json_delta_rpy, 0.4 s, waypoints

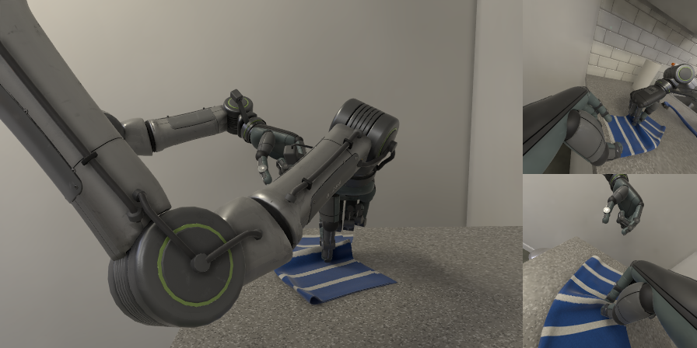R 602 -285 22, -9 8 -99, 69 73 0, 0, tips 18 46 149, 20 63 150, 8 54 74, -12 51 66, -26 50 60. L 664 -105 114, -55 -57 -61, -72 70 0, 28, tips 18 -25 148, 18 -88 150, 7 -52 89, -12 -47 79, -25 -47 71. Camera 68 -789 309, 61 77 -20, 78 -63 -5

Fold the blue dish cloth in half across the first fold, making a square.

{"right": {"position": {"x": -0.4, "y": 7.8, "z": 0.5}, "rotation": {"roll": -0.1, "pitch": 0.1, "yaw": -14.9}, "thumb": {"thumb_x": 2.2, "thumb_y": 29.0, "thumb_z": -11.9}, "index": {"index_x": 4.2, "index_y": -27.8, "index_z": -11.5}, "middle": {"middle_x": 0.0, "middle_y": 0.0, "middle_z": -0.1}, "ring": {"ring_x": -0.1, "ring_y": 0.3, "ring_z": -0.4}, "little": {"little_x": 0.5, "little_y": 0.0, "little_z": 0.0}}, "left": {"position": {"x": 0.1, "y": 0.1, "z": -0.3}, "rotation": {"roll": -0.1, "pitch": 0.0, "yaw": -0.1}, "thumb": {"thumb_x": 0.1, "thumb_y": 0.1, "thumb_z": 0.0}, "index": {"index_x": -0.7, "index_y": 0.6, "index_z": -0.1}, "middle": {"middle_x": -0.1, "middle_y": 0.1, "middle_z": 0.0}, "ring": {"ring_x": -0.1, "ring_y": 0.0, "ring_z": 0.0}, "little": {"little_x": 0.3, "little_y": 0.0, "little_z": 0.1}}}
